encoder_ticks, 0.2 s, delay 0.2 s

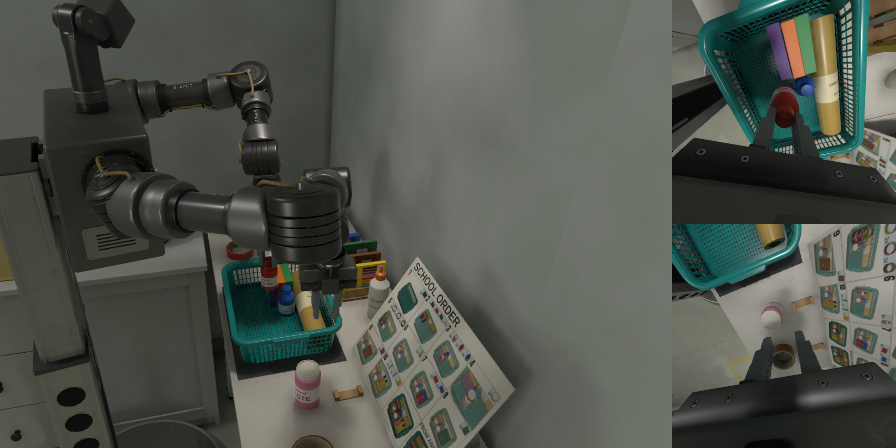R joints 114 57 -120 127 -75 5 -98, 412 -375 1100, 0 0 -100, 96 -27 0, 31. L joints 101 -14 -113 101 -63 6 75, 391 -65 1033, 0 0 -100, 78 -62 0, 24. Torso joints 878. Base. Camera 37 -1157 1820, 38 77 -51, 91 -42 4
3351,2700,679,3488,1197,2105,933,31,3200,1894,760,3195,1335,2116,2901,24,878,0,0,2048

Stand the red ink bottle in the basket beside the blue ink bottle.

3350,2699,680,3488,1197,2105,934,31,3192,1893,754,3192,1338,2108,2899,13,878,0,0,2048
